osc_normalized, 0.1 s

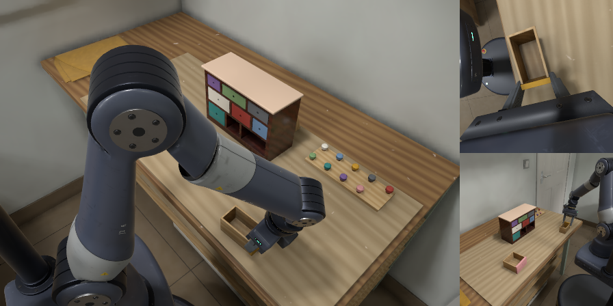R 388 -45 56, -9 33 -94, 97 25 0, 53. Base. Camera 116 -354 747, 37 59 -72, 85 -52 1

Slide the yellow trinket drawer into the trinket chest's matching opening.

[0.000, 0.013, 0.014, -0.001, 0.003, -0.021, 0.21, 0.000, 0.000, 0.000]
